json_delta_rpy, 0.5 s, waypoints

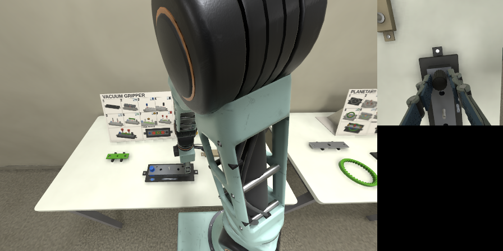R 311 135 72, 0 -1 -100, -99 -15 0, 33. Base. Camera 1 133 675, 70 -2 -71, -2 -100 0

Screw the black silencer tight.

{"arm": {"position": {"x": -0.2, "y": 0.1, "z": -0.1}, "grip": 0.00}}
